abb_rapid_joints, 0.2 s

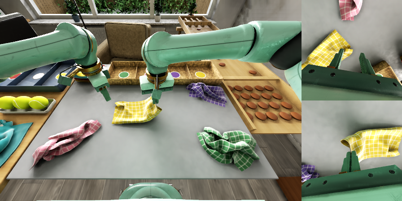R joints 119 16 -100 102 130 -98 103, 482 -19 872, 0 0 -100, -19 98 0, 2. L joints 108 46 -86 111 131 -116 52, 508 197 881, 0 0 -100, 78 62 0, 46. Torso joints 181. Base. Head 0 52. Camera 216 0 1206, 62 0 -78, 0 -100 0
T_ROB_R: MoveAbsJ [118.5,16.0,-99.9,101.7,130.1,-97.8,103.0], vmax, fine, tool0;
T_ROB_R: g_MoveTo 2.0;
T_ROB_L: MoveAbsJ [107.9,45.7,-86.1,110.6,131.2,-115.9,52.0], vmax, fine, tool0;
T_ROB_L: g_MoveTo 46.1;
Set_torso [181.3];
Set_base [0.0,0.0,0.0];
Set_head [-0.1,51.6];

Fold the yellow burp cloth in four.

T_ROB_R: MoveAbsJ [119.7,14.8,-99.3,100.4,132.1,-98.8,102.2], vmax, fine, tool0;
T_ROB_R: g_MoveTo 0.0;
T_ROB_L: MoveAbsJ [107.9,45.7,-86.1,110.6,131.1,-115.8,51.9], vmax, fine, tool0;
Set_head [-0.2,51.6];
